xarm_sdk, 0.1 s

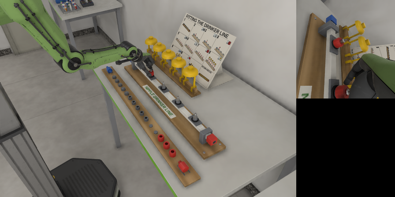R 587 -90 105, 31 -35 -89, 75 66 0, 19, tips 15 23 124, 15 71 125, 6 43 74, -10 40 66. Base. Camera -48 -939 786, 45 63 -63, 78 -62 -7
arm.set_servo_cartesian([586.9, -90.1, 104.8, 179.9, 27.7, 131.5])
arm.set_gripper_position(170)
arm.move_thumb(14.9, 22.8, 123.9)
arm.move_index(15.2, 71.1, 125.4)
arm.move_middle(6.2, 43.1, 74.2)
arm.move_ring(-9.9, 40.1, 65.9)
base.move(0.0, 0.0, 0.0)

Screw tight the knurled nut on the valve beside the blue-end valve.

arm.set_servo_cartesian([586.9, -90.4, 104.3, 180.0, 27.4, 131.4])
arm.set_gripper_position(157)
arm.move_thumb(15.0, 24.7, 123.9)
arm.move_index(15.2, 68.5, 125.3)
arm.move_middle(6.1, 43.2, 74.0)
arm.move_ring(-9.9, 40.7, 65.2)
